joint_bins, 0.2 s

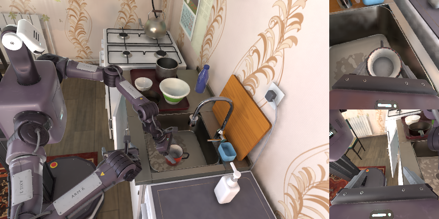R joints 50 82 -40 118 -71 51 -136, 371 -193 930, -16 82 -54, 99 13 -10, 110. L joints 87 -8 -91 56 -54 -27 -58, 647 -181 820, 59 -26 -77, -40 -91 0, 82. Torso joints 570. Camera 359 -746 1707, 23 69 -69, 97 -21 13

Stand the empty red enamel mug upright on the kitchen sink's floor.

133 130 122 128 130 129 128 255 128 128 127 128 128 129 129 168 127
